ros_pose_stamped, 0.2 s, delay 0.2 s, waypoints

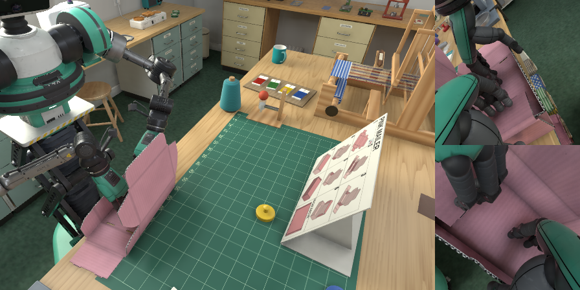R 394 -93 922, -38 -9 -92, 90 21 -39, 78, tips 20 18 124, 21 106 124, 5 117 123, -12 107 121, -28 103 103. L 404 45 941, 1 -3 -100, -17 98 -3, 51, tips 15 -14 125, 21 -79 126, 4 -80 126, -12 -80 122, -28 -82 109. Base. Camera 949 -414 1615, -39 66 -64, 85 53 3
right_pose: {position: {x: 0.3936, y: -0.0925, z: 0.9218}, orientation: {x: -0.608, y: -0.770, z: 0.154, w: 0.122}}
right_gripper: {position: 0.0779}
right_thumb: {thumb_x: 0.0200, thumb_y: 0.0184, thumb_z: 0.1242}
right_index: {index_x: 0.0215, index_y: 0.1057, index_z: 0.1242}
right_middle: {middle_x: 0.0047, middle_y: 0.1169, middle_z: 0.1232}
right_ring: {ring_x: -0.0123, ring_y: 0.1065, ring_z: 0.1214}
right_little: {little_x: -0.0280, little_y: 0.1033, little_z: 0.1029}
left_pose: {position: {x: 0.4044, y: 0.0453, z: 0.9414}, orientation: {x: -0.088, y: 0.996, z: -0.015, w: 0.003}}
left_gripper: {position: 0.0507}
left_thumb: {thumb_x: 0.0152, thumb_y: -0.0142, thumb_z: 0.1245}
left_index: {index_x: 0.0209, index_y: -0.0794, index_z: 0.1256}
left_middle: {middle_x: 0.0039, middle_y: -0.0805, middle_z: 0.1255}
left_ring: {ring_x: -0.0121, ring_y: -0.0802, ring_z: 0.1219}
left_little: {little_x: -0.0276, little_y: -0.0820, little_z: 0.1090}
base: {forward: 0.0000, left: 0.0000, turn_left: 0.000}

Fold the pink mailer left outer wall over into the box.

right_pose: {position: {x: 0.3903, y: -0.0948, z: 0.9129}, orientation: {x: -0.605, y: -0.765, z: 0.171, w: 0.137}}
right_gripper: {position: 0.0756}
right_thumb: {thumb_x: 0.0200, thumb_y: 0.0203, thumb_z: 0.1250}
right_index: {index_x: 0.0217, index_y: 0.1060, index_z: 0.1240}
right_middle: {middle_x: 0.0039, middle_y: 0.1152, middle_z: 0.1242}
right_ring: {ring_x: -0.0122, ring_y: 0.1062, ring_z: 0.1214}
right_little: {little_x: -0.0283, little_y: 0.1043, little_z: 0.1021}
left_pose: {position: {x: 0.4082, y: 0.0520, z: 0.9254}, orientation: {x: -0.092, y: 0.996, z: 0.009, w: -0.003}}
left_gripper: {position: 0.0506}
left_thumb: {thumb_x: 0.0153, thumb_y: -0.0143, thumb_z: 0.1245}
left_index: {index_x: 0.0215, index_y: -0.0795, index_z: 0.1247}
left_middle: {middle_x: 0.0040, middle_y: -0.0793, middle_z: 0.1253}
left_ring: {ring_x: -0.0121, ring_y: -0.0803, ring_z: 0.1219}
left_little: {little_x: -0.0277, little_y: -0.0815, little_z: 0.1096}
base: {forward: -0.0002, left: -0.0002, turn_left: -0.001}
